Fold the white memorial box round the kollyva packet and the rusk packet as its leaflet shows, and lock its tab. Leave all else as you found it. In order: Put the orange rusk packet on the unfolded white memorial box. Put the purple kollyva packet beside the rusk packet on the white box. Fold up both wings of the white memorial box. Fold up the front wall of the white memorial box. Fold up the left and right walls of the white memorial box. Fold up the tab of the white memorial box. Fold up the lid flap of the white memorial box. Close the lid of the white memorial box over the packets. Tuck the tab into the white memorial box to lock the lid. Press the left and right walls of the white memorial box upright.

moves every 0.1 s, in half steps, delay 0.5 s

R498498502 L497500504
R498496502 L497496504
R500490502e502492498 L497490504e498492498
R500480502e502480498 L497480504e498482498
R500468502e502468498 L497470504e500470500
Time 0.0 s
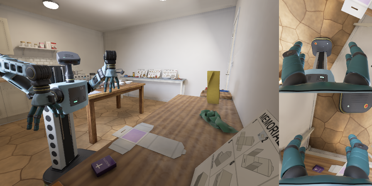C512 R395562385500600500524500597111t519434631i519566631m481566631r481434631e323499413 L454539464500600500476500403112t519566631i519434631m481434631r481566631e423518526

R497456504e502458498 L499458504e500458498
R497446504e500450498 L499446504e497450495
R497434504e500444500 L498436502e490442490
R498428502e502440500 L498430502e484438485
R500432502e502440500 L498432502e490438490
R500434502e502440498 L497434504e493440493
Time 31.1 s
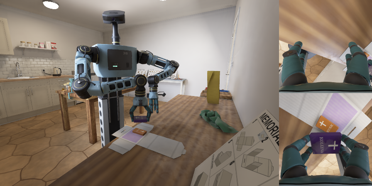C512 R502575418501600500400501504070t519458631i519544631m481544631r481458631e426529417 L529580463499598479496479402112t519566631i519434631m481434631r481566631e581503526

B520534432
B518531439
B516527447
B514523455
B511519463
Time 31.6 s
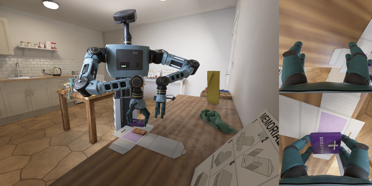C512 R498575407501600500406501533070t519458631i519544631m481544631r481458631e424529427 L536580441493598481468479408112t519566631i519434631m481434631r481566631e604503488

B508515471
B506510481
B503505491
hold
hold
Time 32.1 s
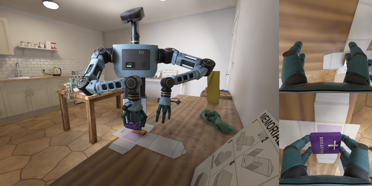C512 R494575400500600499413501549070t519458631i519544631m481544631r481458631e425529433 L538580427489598482451479415112t519566631i519434631m481434631r481566631e613503460

hold
hold
hold
R501522504
R501544508
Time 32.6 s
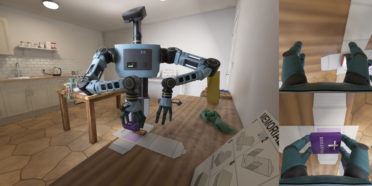C512 R493575399501600499415501553070t519458631i519544631m481544631r481458631e425529435 L538580424489598482448479417112t519566631i519434631m481434631r481566631e614503455

R502558511502500500500
R503558509
R503550507
R499544506500502500500
R499536504
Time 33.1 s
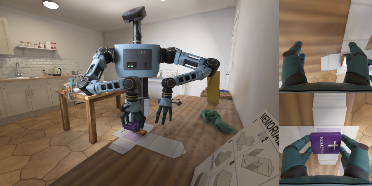C512 R493578399500600500415501552070t519458631i519544631m481544631r481458631e425530435 L538580424489598483449479417112t519566631i519434631m481434631r481566631e614503455

R497530504
hold
R498510502
hold
R500500502
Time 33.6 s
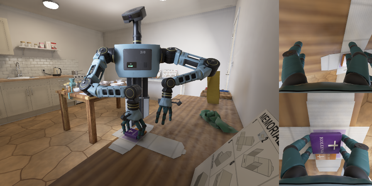C512 R493588400500600501415500553070t519458631i519544631m481544631r481458631e426532437 L538580424489598482449479417112t519566631i519434631m481434631r481566631e614503455

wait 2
Rt500508500i500487500m500487500r500511500
Rt500499500i500499500m500499500r500499500
Rt500498500i500502500m500502500r500498500
Rt500496500i500504500m500504500r500496500
Rt500489500i500510500m500510500r500490500
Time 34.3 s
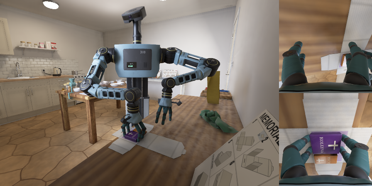C512 R493590400500600500415500553071t519457631i519544631m481545631r481457631e427532438 L538580424489598482448479417112t519566631i519434631m481434631r481566631e614503455

Rt500487500i500514500m500514500r500487500
Rt500491500i500508500m500508500r500490500
hold
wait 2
R498484502
R498456502500502500500
